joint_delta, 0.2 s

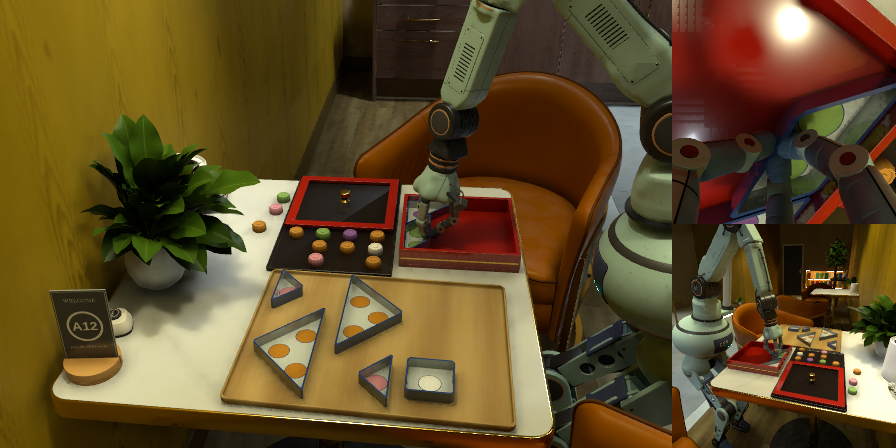R joints 4 27 127 33 8 -46, 389 -16 779, 16 5 -99, 97 16 17, 1, tips 0 -15 144, 5 -1 145, -5 -2 145. Torso joints 230. Base. Camera 184 1243 1538, 26 -82 -50, -96 -29 -2

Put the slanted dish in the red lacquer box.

R502502499509499490518t500516491i473488479m527488478 B500500500
